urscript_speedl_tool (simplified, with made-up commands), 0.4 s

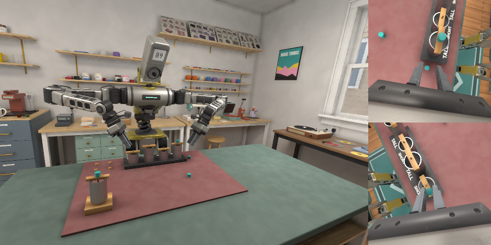R -258 306 789, 50 87 6, 12 0 -99, 16. L 56 321 915, -47 86 -20, -39 0 92, 31. Base. Camera 1269, 1 22 98, 100 -6 0

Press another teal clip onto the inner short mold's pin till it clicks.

right: speedl(in_tool([-0.006, -0.020, -0.005, 0.00, 0.00, -0.03]), a=5)
right: rq_move(255)
left: speedl(in_tool([-0.045, 0.001, 0.058, 0.00, 0.00, 0.01]), a=5)
left: rq_move(178)
set_base([0.000, 0.000, 0.000])
